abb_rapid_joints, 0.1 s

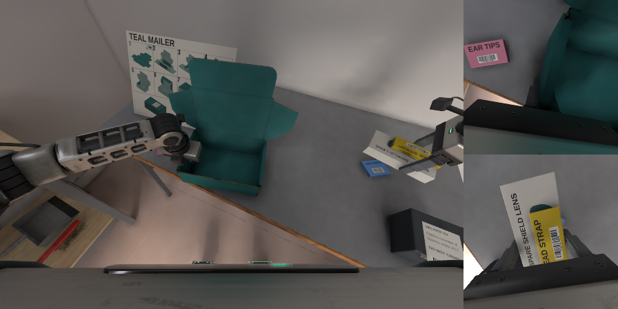R joints -13 102 -15 95 -68 54 125, 364 -492 127, 13 16 -98, 78 -63 0, 83. L joints 50 40 -77 106 47 -78 54, 422 142 23, 21 -4 -98, -20 -98 -1, 9. Torso joints 460. Base. Head 0 56. Camera 111 0 521, 56 0 -83, 0 -100 0
T_ROB_R: MoveAbsJ [-13.2,102.1,-14.7,94.9,-68.3,54.2,125.1], vmax, fine, tool0;
T_ROB_R: g_MoveTo 82.6;
T_ROB_L: MoveAbsJ [49.9,40.1,-76.9,106.1,46.9,-78.0,53.6], vmax, fine, tool0;
T_ROB_L: g_MoveTo 9.0;
Set_torso [459.7];
Set_base [0.0,0.0,0.0];
Set_head [-0.1,56.1];

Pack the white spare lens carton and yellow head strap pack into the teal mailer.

T_ROB_R: MoveAbsJ [-19.5,102.0,-7.3,94.1,-68.6,55.3,125.3], vmax, fine, tool0;
T_ROB_R: g_MoveTo 78.2;
T_ROB_L: MoveAbsJ [50.0,40.1,-76.9,106.3,46.7,-77.8,53.4], vmax, fine, tool0;
T_ROB_L: g_MoveTo 6.9;
Set_torso [457.9];
Set_base [-2.9,0.0,-0.8];
